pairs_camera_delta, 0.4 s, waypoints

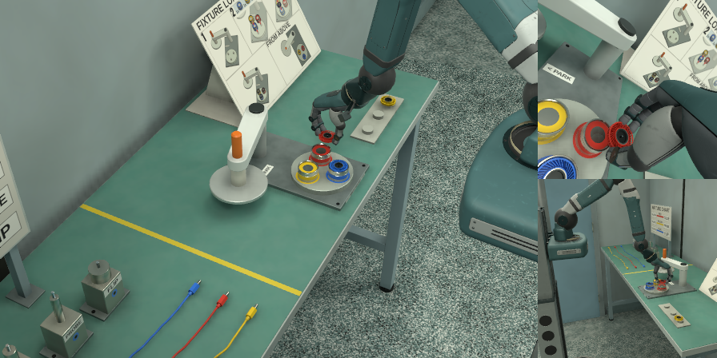R 135 -103 1708, 1 75 67, -68 -48 55, 33, tips 15 22 125, 21 70 125, 4 69 125. Base. Camera 1989, -1 -75 -66

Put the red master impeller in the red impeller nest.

position x=-14 y=+11 z=-12 rotation rx=-0.5 ry=-1.4 rz=-1.2 grip=-15 thumb thumb_x=+1 thumb_y=+9 thumb_z=-2 index index_x=+0 index_y=-7 index_z=-2 middle middle_x=+1 middle_y=-4 middle_z=-1 | base forward=+0 left=+0 turn_left=+0.0
